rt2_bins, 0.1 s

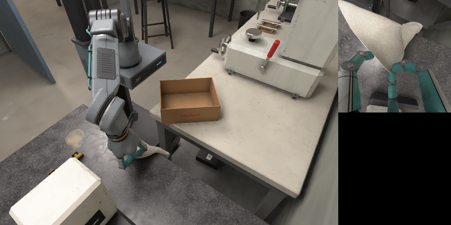R 533 -442 151, 4 11 -99, 98 -17 2, 32, tips 0 -58 147, 7 -2 132, -6 -3 131. Camera 866 -655 771, -43 53 -73, 80 60 -3

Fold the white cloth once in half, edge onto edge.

0 130 129 127 128 129 121 195 128 128 128 128 128 128 128 128 128
